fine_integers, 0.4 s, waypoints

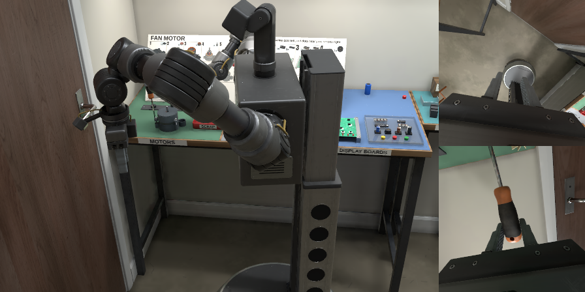R 475 -515 181, 99 -3 -12, 3 100 0, 33. L 428 280 302, 0 0 -100, 13 -99 0, 39. Base. Camera 165 1321 962, 2 -86 -51, -100 1 -4
47491,-51548,18120,285,16859,-193,3262,42836,27974,30250,31327,1987,-26,3910,0,0,0

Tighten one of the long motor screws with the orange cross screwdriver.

47513,-51387,17669,217,16931,-206,2962,42817,28002,30250,31324,1987,-25,3910,2,5,0
